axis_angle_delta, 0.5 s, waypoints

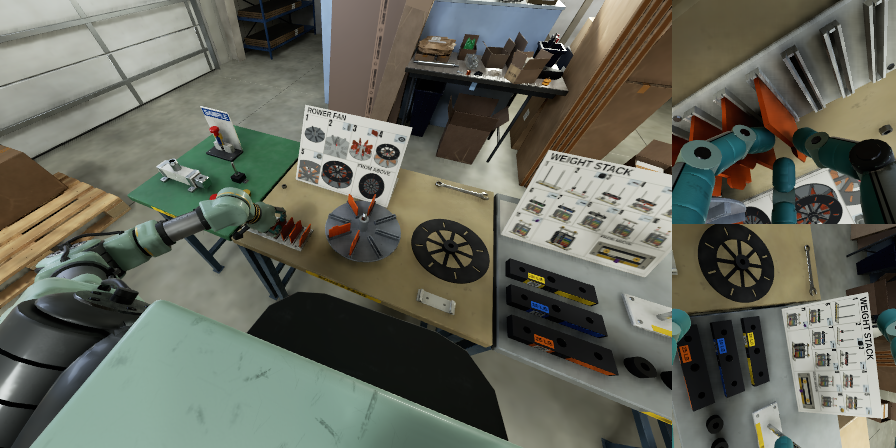R 403 -449 444, 62 26 -74, 67 -66 33, 142, tips 0 -82 147, 71 41 147, -71 41 147. L 476 371 68, 51 -5 -86, 8 100 -1, 17, tips 0 16 147, 14 -8 147, -15 -8 147. Base. Head 19 52. Camera 95 24 677, 57 20 -79, 33 -94 0

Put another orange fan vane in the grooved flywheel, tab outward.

right position: -0.1 0.0 0.0; index: 0.0 0.0 0.0; middle: 0.0 0.0 0.0
left position: 0.0 0.1 -1.3; rotation: 0.22 -0.87 0.45 0.1; gripper: 0.0; thumb: 0.0 -0.5 0.0; index: -0.7 0.4 0.0; middle: 0.9 0.6 0.0
base: 0.0 0.0 0.0
